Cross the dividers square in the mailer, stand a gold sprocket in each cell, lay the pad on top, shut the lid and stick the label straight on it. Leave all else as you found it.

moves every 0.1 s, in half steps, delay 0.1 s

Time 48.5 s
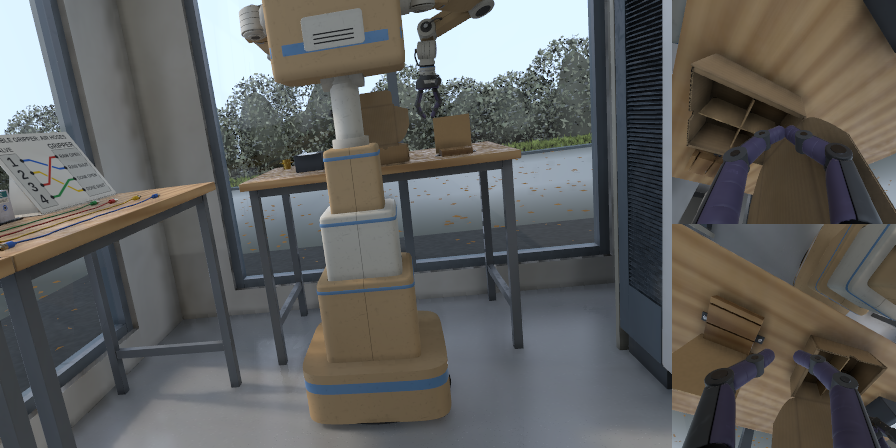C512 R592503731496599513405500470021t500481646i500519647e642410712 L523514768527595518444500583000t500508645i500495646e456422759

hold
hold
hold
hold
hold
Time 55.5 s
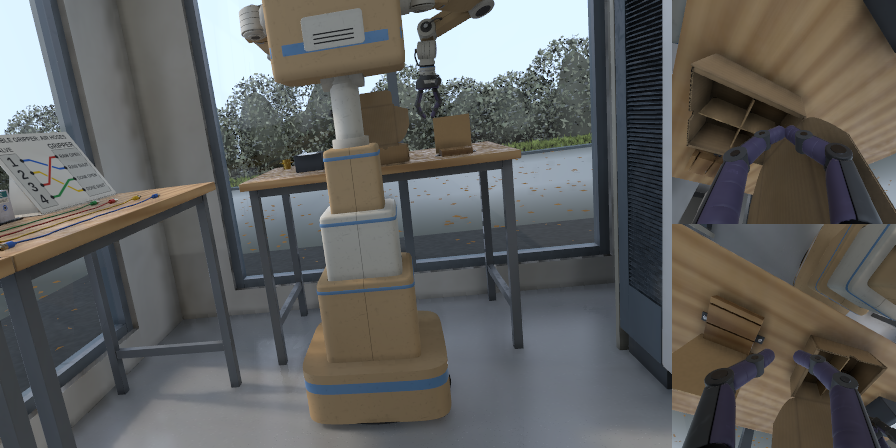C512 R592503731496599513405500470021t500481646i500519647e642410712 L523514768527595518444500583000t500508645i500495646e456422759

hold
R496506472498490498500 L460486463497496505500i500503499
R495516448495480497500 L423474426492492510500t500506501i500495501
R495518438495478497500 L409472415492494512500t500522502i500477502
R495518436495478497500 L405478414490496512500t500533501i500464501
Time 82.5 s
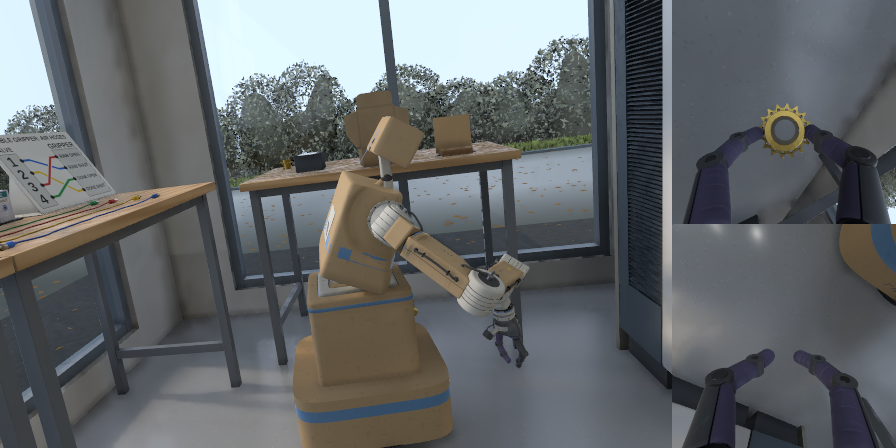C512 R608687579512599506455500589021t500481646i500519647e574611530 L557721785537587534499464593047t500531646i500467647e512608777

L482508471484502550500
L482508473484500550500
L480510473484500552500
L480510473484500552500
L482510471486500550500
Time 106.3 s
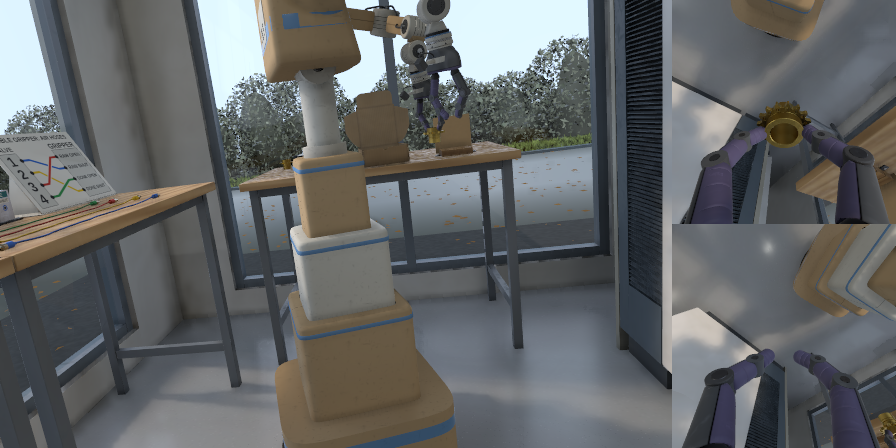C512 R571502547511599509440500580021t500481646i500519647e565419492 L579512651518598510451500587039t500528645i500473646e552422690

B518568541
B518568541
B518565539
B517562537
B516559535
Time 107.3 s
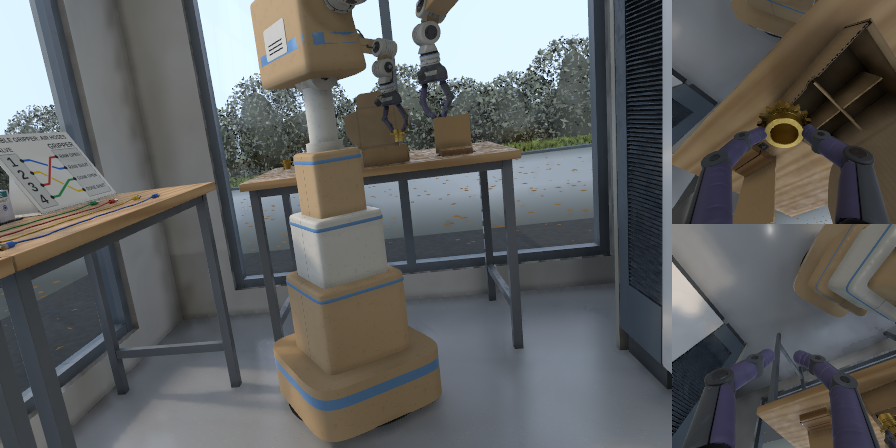C512 R581502637508599511421500562021t500481646i500519647e590419581 L561512739515598515430500571039t500528645i500473646e525422769

B505517510
B503509505
hold
hold
hold
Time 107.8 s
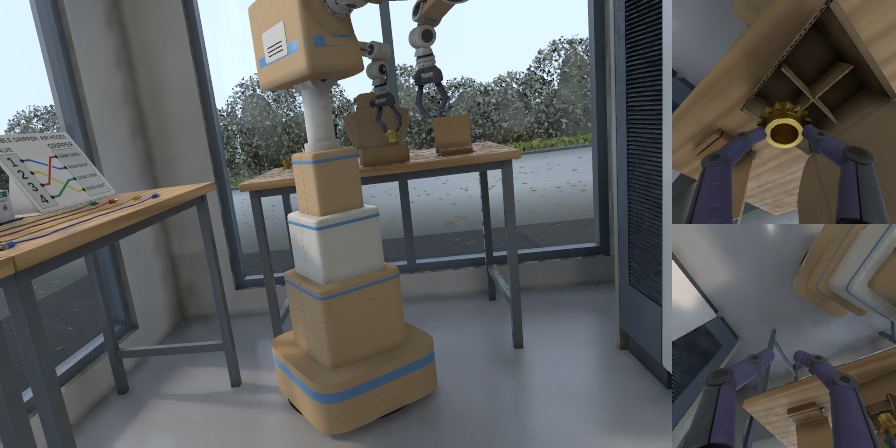C512 R581502648508599512419500559021t500481646i500519647e592419593 L557512750514598515427500569039t500528645i500473646e521422778

hold
hold
L497510495e504502491
L497520486500498498500e509498484
L496516489e509498484
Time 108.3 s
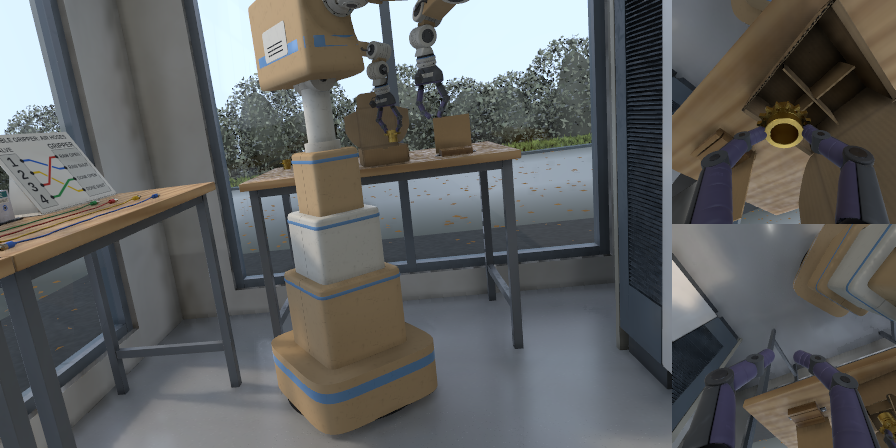C512 R581502648508599512419500559021t500481646i500519647e592419593 L558513749514598515427500569039t500528645i500473646e521423777

L497504495e505494493
L496498499e503496495
Le502494500
L496496501498500500500
hold
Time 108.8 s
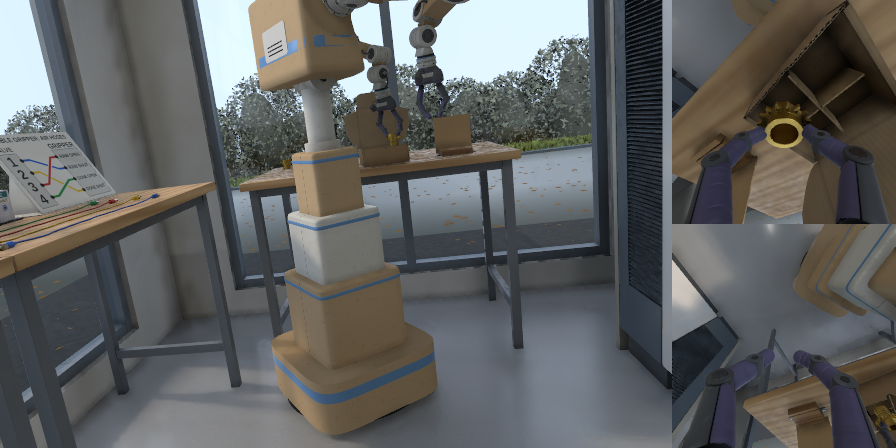C512 R581502648508599512419500559021t500481646i500519647e592419593 L558516747515598515427500568039t500528645i500473646e522422775

hold
hold
hold
L496496503
L495496505
hold
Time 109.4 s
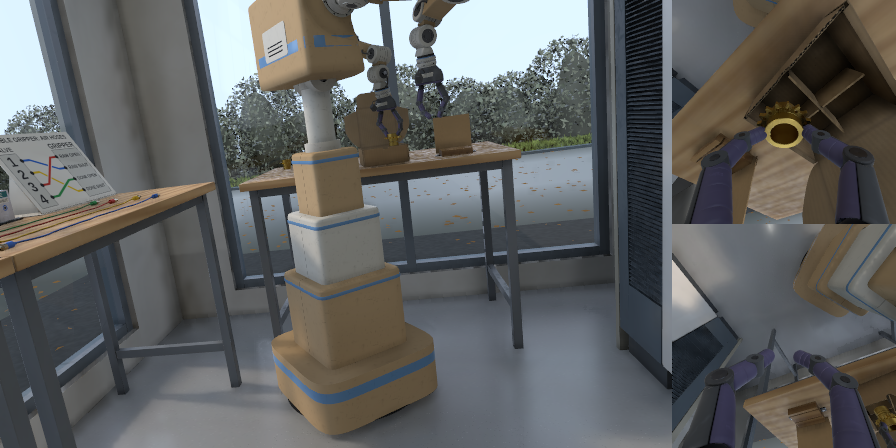C512 R581502648508599512419500559021t500481646i500519647e592419593 L558516747514598515427500568039t500528645i500473646e522421776

hold
hold
L498522502
L498550502
L496562503
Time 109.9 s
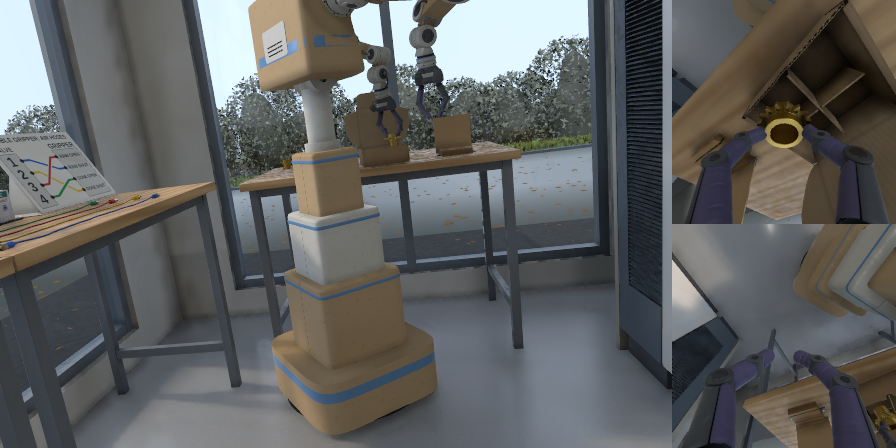C512 R581502648508599512419500559021t500481646i500519647e592419593 L558518748514598515427500568039t500528645i500473646e522423776

L496556501
L496542501
L498524500
L496510501
L496500499
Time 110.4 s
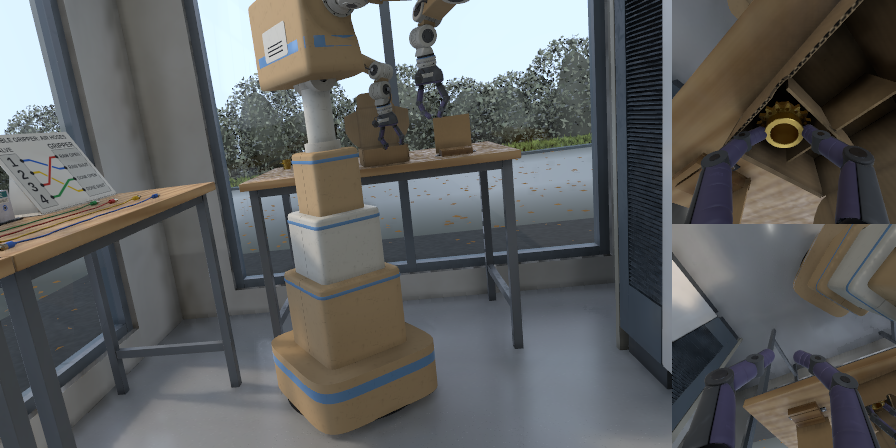C512 R581502648508599512419500559021t500481646i500519647e592419593 L558532748514598515427500568039t500528645i500473646e521432772

hold
hold
L498498500t500483495i500525492
Lt500494499i500509498
L496496501t500501500i500499500
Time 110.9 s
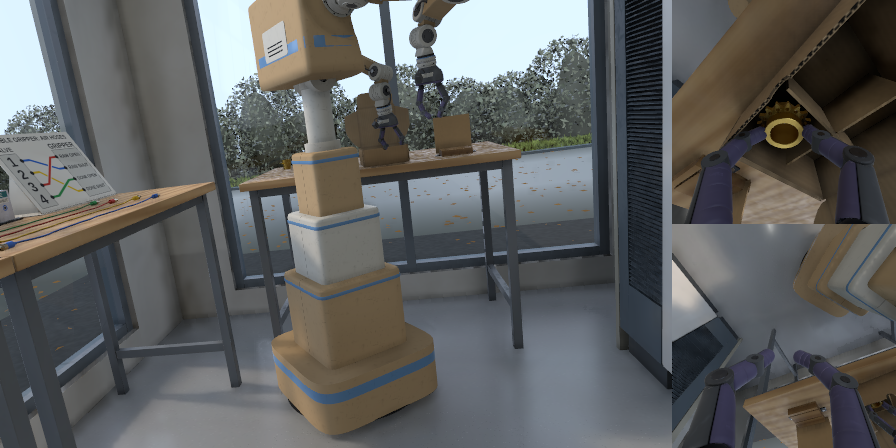C512 R581502648508599512419500559021t500481646i500519647e592419593 L558532748514598515427500568039t500528646i500473646e521432772

Lt500503500i500497500
Lt500504500i500496500
hold
Lt500501500
hold
L498492498i500498500
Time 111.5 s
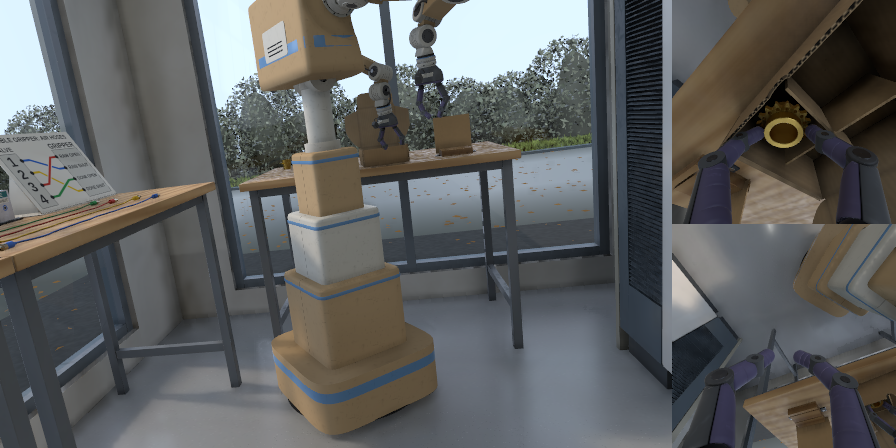C512 R581502648508599512419500559021t500481646i500519647e592419593 L557532748514598515427500568047t500533646i500469647e520432772

L493460495i500497500
L483428495
L457420509e497452535
L430434525t500501500e488444549
L407462542e475454558
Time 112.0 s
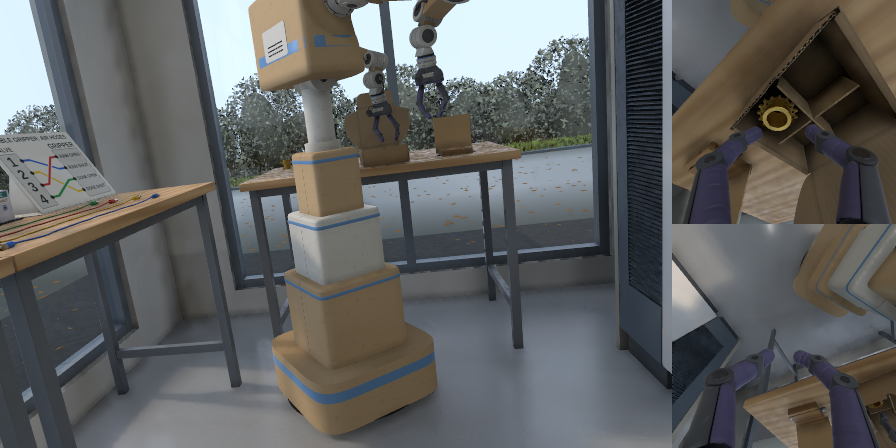C512 R581502648508599512419499559021t500481646i500519647e592419593 L552519749515598515427501568050t500533646i500467647e520425778

L389482554
L387494556
L385496556
L385496556
L387496556
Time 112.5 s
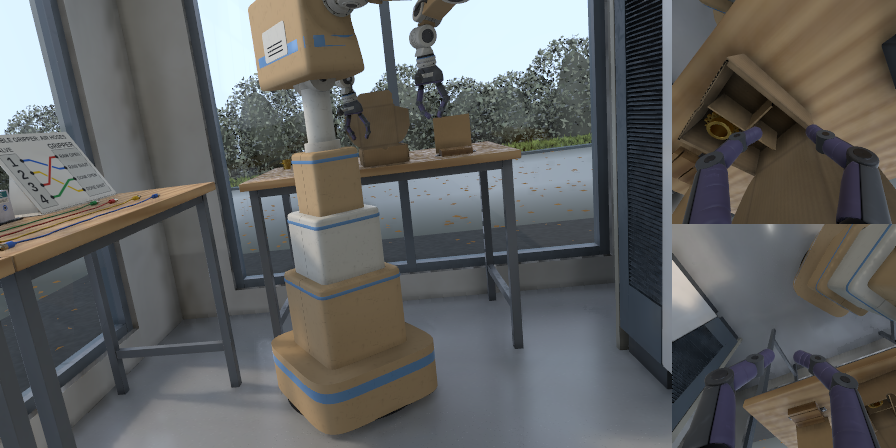C512 R581502648508599512419499559021t500481646i500519647e591419593 L523515763515598515427501568051t500534646i500467646e508420796

L389496554
L387496556
L393496565
L403496575
L420498588
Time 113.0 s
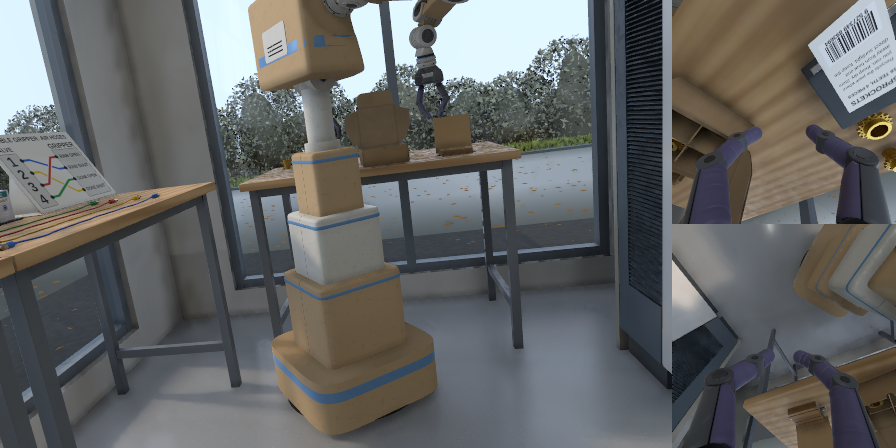C512 R581502648508599512419499559021t500481646i500519647e591419593 L494515779514598515427500568051t500534646i500467646e475420814

L437498603
L448496615
L457496617
L460502614
L463512606
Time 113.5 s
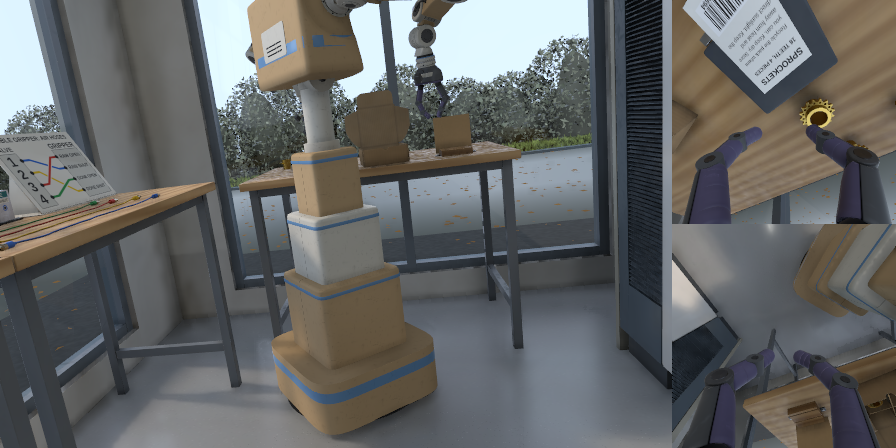C512 R580502648508599512419500559021t500481646i500519647e591419593 L479515808514598514427501568051t500534646i500467646e428412811

L472536571
L487556535
L494544511
L498514498
L499500494
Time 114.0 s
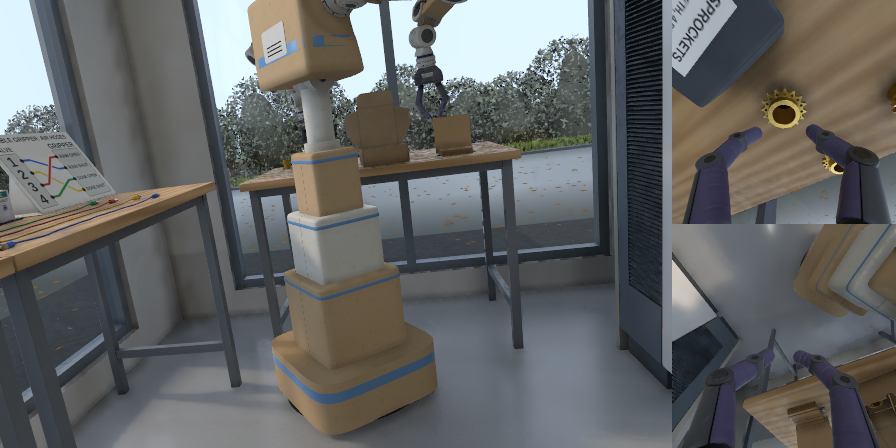C512 R581502648508599512419500559021t500481646i500519647e592419593 L474525822514598514427501568051t500534646i500467646e428413810

hold
hold
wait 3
L499496496
L501496494
hold
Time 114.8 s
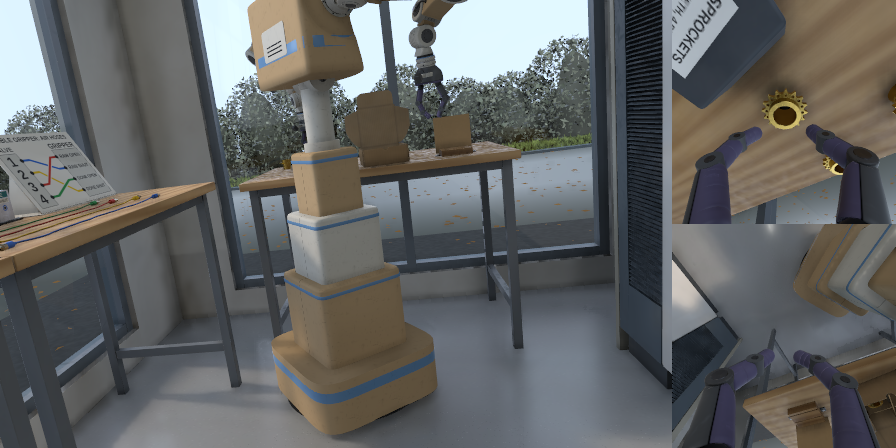C512 R581502648508599512419500559021t500481646i500519647e592419593 L474525822514598515427500568051t500534646i500467646e428413810

hold
L497514496
L495530497
L496536499
L498532498
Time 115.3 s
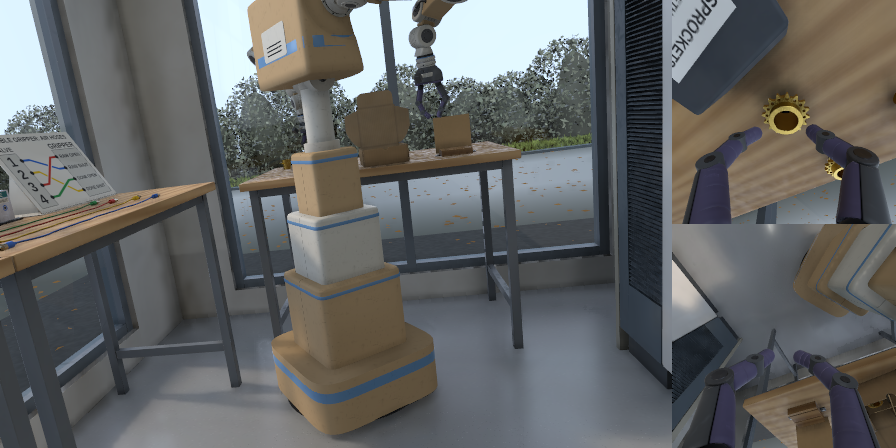C512 R581502648508599512419500559021t500481646i500519647e592419593 L474528821514598515427500568051t500534646i500467646e431414811

L497518496
L497504496
hold
hold
L500496498t500495500i500505500
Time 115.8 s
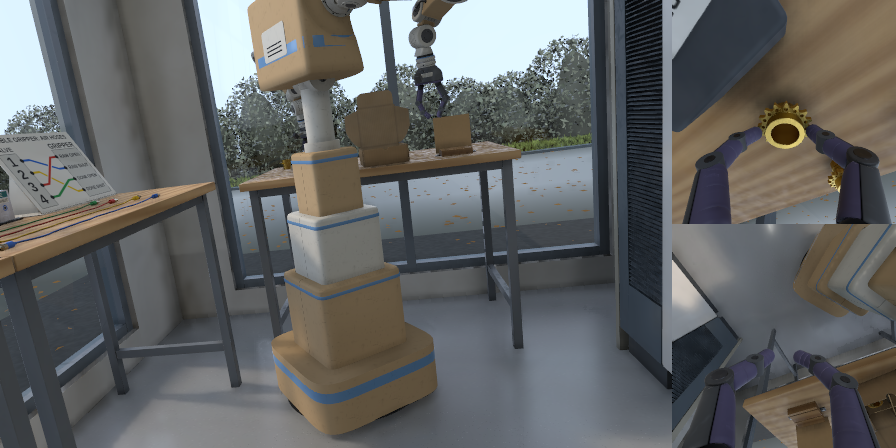C512 R581502648508599512419500559021t500481646i500519647e592419593 L473533821514598515427500568051t500534646i500467646e434416812

hold
Lt500495500i500501500
Lt500496499i500507499
Lt500495499i500509498
L500496498
L500494498t500494499i500509498
L500490498t500493498i500510498
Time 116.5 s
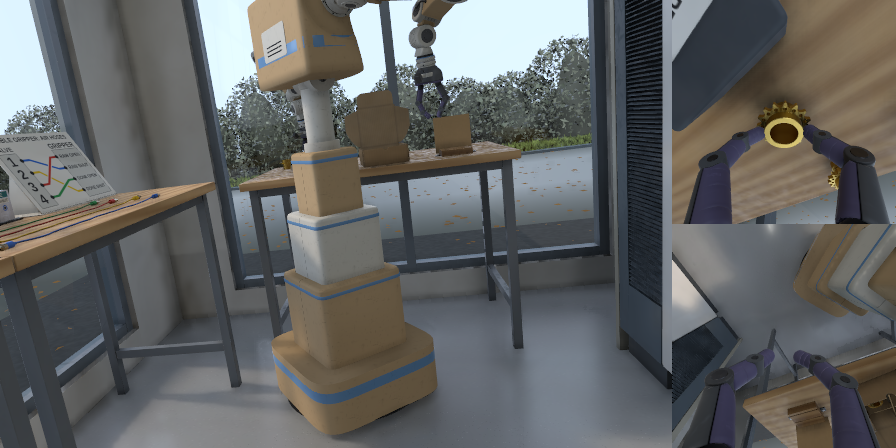C512 R581502648508599512419500559021t500481646i500519647e592419593 L473533821514598515427500568042t500530646i500471646e434416812

L500482498t500492498i500511498
L498452498t500491498i500512497
L499424496t500490498i500514497
L509404482i500515496
L518406458t500489497i500517495
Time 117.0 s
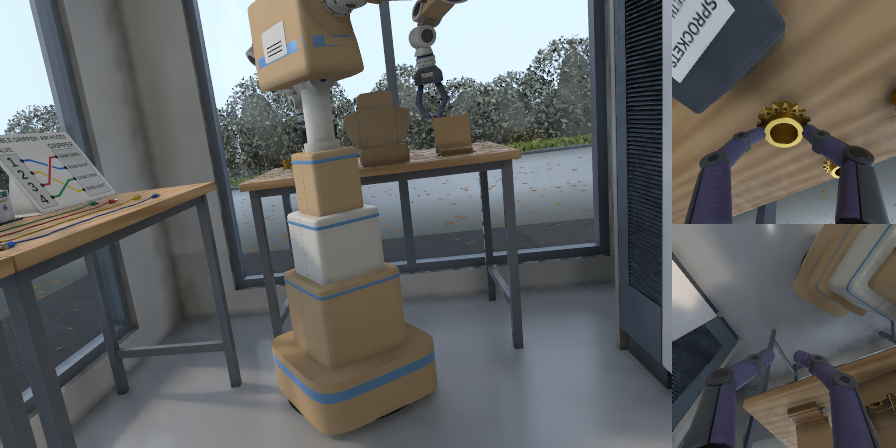C512 R581502648508599512419500559021t500481646i500519647e592419593 L473524821514598515427500568041t500529646i500471646e427412810

L534438426t500487497i500518495
L547478400i500519495
L553496391t500486496i500521494
L552498387t500485496i500522494
L552496385t500484495i500523493e657540531
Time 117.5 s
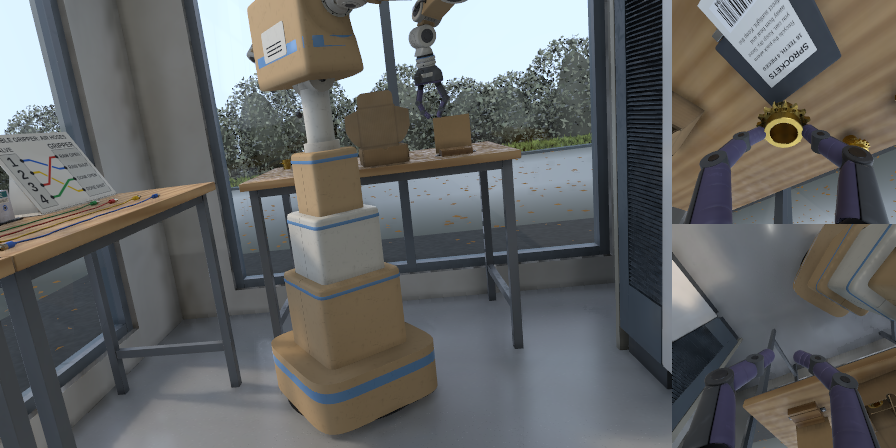C512 R581502648508599512419500559021t500481646i500519647e592419593 L483512801514598515427500568040t500528646i500472646e432413812

L550496386t500483495i500524492e702540511
L549496392t500482494i500526491
L553496391
L568496402t500481494i500528490e725500401
L583498419t500480493i500529489e678456394
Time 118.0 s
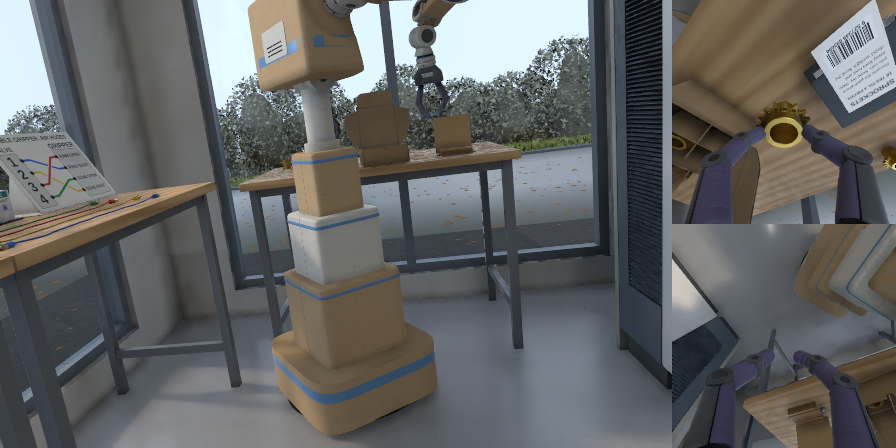C512 R581502648508599512419500559021t500481646i500519647e592419593 L498512772515598514427501569039t500528646i500472646e485424810

L599498455e596440433
L612498487e532456475
L619498510e500478502
L619498522
L620498526
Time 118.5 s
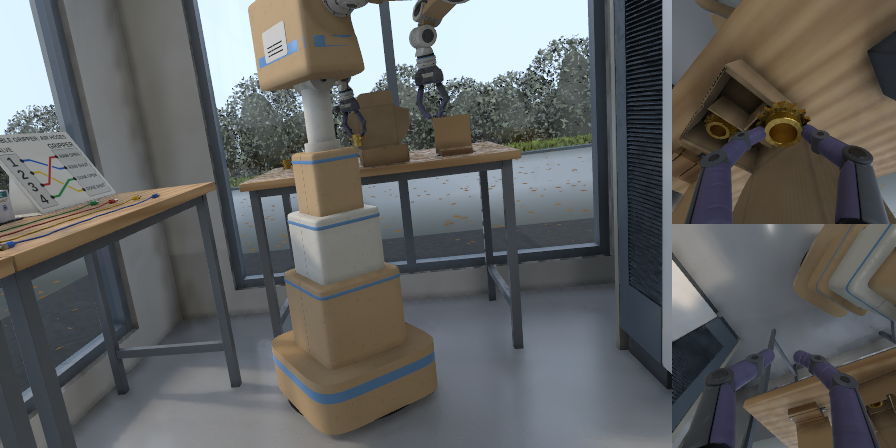C512 R581502648508599512419500559021t500481646i500519647e592419593 L526512762514598516427500568039t500528646i500472646e510414794

L617498525
L602506520
L579516516
L545514511
L516504507
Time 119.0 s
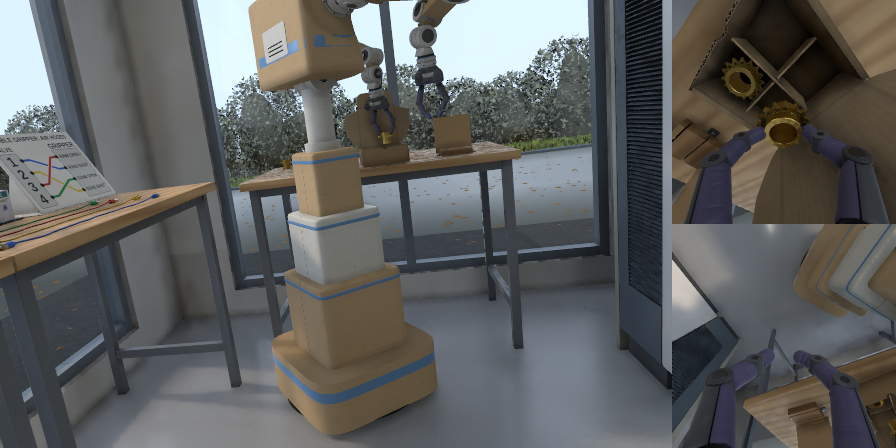C512 R581502648508599512419500559021t500481646i500519647e592419593 L555515767513598515427500568039t500528646i500472646e515415789

L498498502
hold
hold
hold
hold
hold
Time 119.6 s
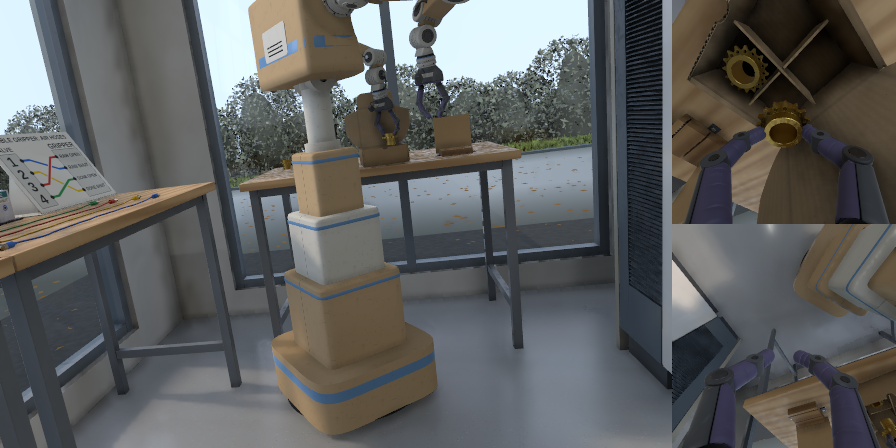C512 R581502648508599512419500559021t500481646i500519647e592419593 L557516768514598515427500568039t500528646i500472646e515416788

L495496503
hold
hold
hold
L497524496
L499550496
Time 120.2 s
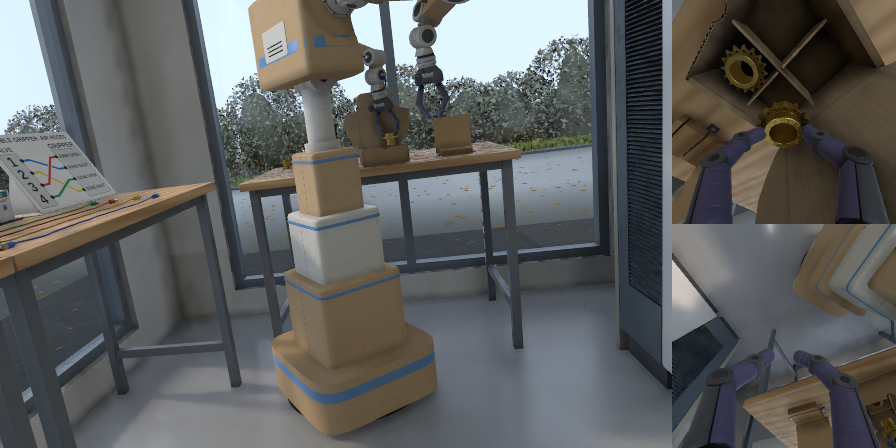C512 R581502648508599512419500559021t500481646i500519647e592419593 L557516768514598515427500568039t500528646i500472646e515416789

L500560498e508540478
L498558498e506538478
L496544499e503532483
L496526501
L498508500
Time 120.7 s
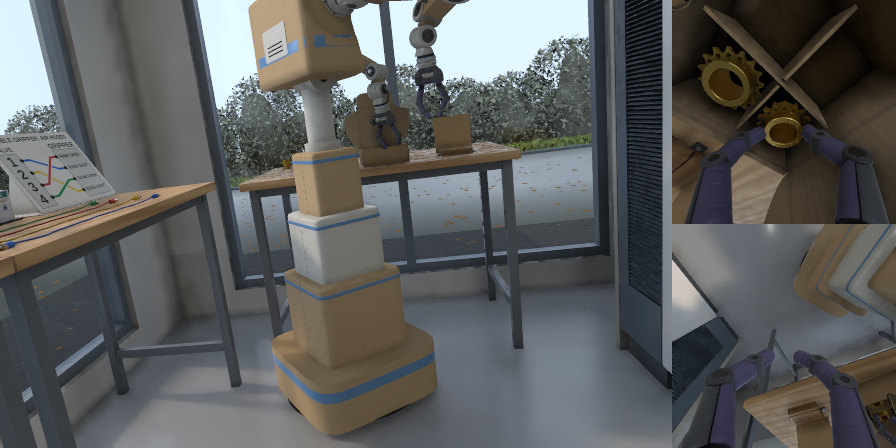C512 R581502648508599512419500559021t500481646i500519647e592419593 L557531768514598515427500568039t500528646i500472646e516426784

hold
hold
L496498501t500485496i500523493
Lt500495499i500508499
Lt500501500i500499500
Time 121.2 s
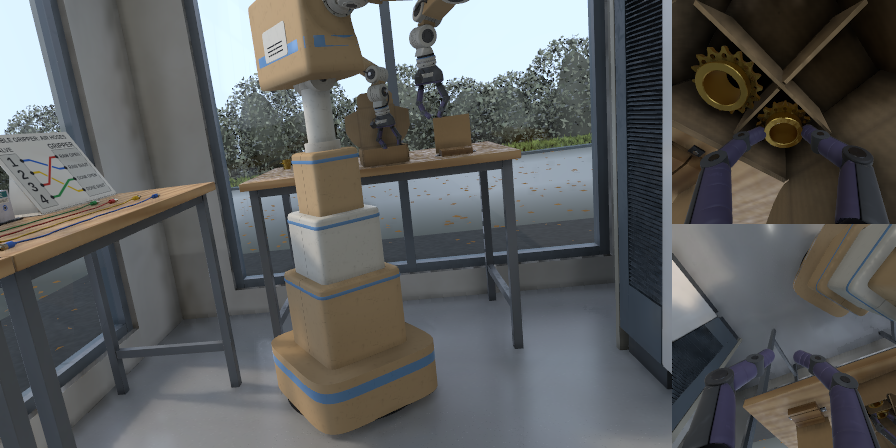C512 R581502648508599512419500559021t500481646i500519647e591419593 L557532768514598515427500568039t500528646i500472646e516427784

Lt500503500i500497500
Lt500504500i500496500
hold
hold
Lt500501500
L498492498
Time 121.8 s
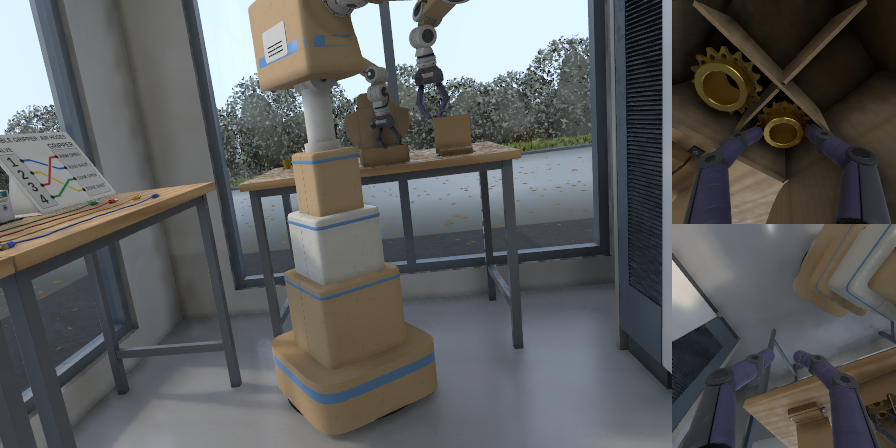C512 R581502648508599512419500559021t500481646i500519647e591419593 L557532768514598515427500568049t500533646i500467647e516427784

L493460495
L484428491
L454422487t500501500
L425434485e483456534
L401458484
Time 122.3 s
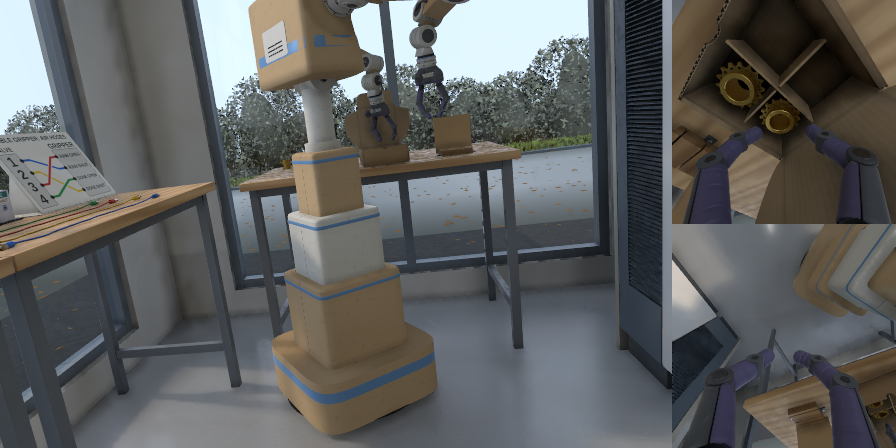C512 R581502648508599512419499559021t500481646i500519647e591419593 L551519765515598515427501568050t500534646i500467647e514420789

L382482482500500502500
L376494481
L376496483e488512509
L374494491
L379494509
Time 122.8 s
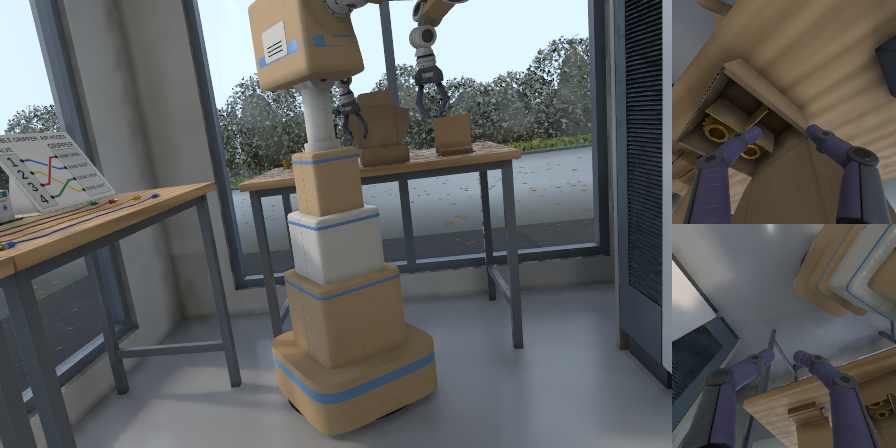C512 R581502648508599512419500559021t500481646i500519647e591419593 L520515761515598515427501568050t500534646i500467647e509418795

L397496546
L420498580
L440498604
L458498613
L465498617
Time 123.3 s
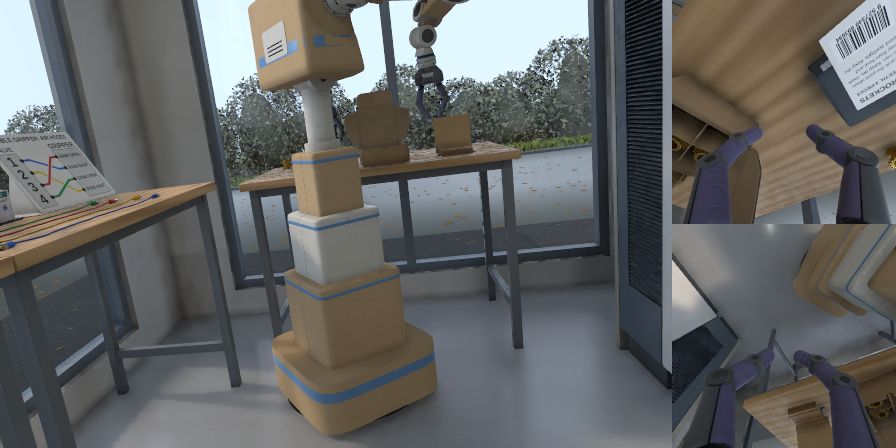C512 R581502648508599512419499559021t500481646i500519647e591419593 L498515779514598515427500568050t500534646i500467647e482419812

L467498617
L467496619
L467496619
L465498619
L467498615
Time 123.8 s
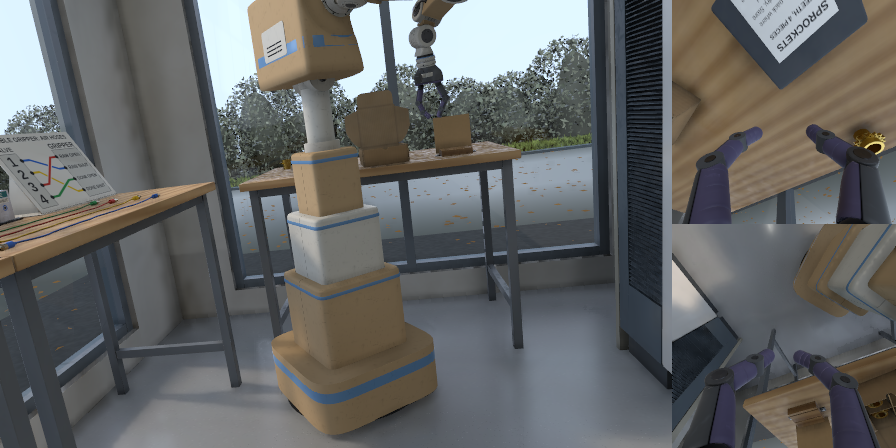C512 R581502648508599512419500559021t500481646i500519647e591419593 L489515811514598514427500568050t500534646i500467647e440413814

L467498617
L467498615
L467496617
L466498613
L468502611
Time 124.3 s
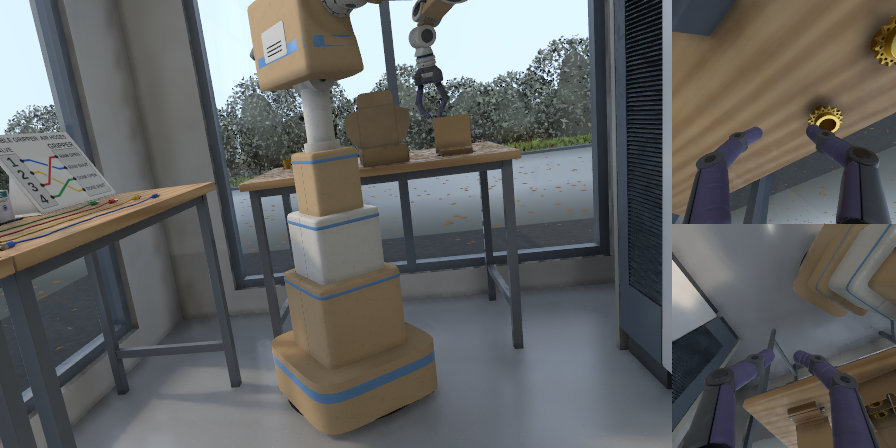C512 R581502648508599512419500559021t500481646i500519647e591419593 L480515843514598514427501568050t500534646i500467647e432411812

L470510604
L481534567
L488556533
L496544509
L498516500
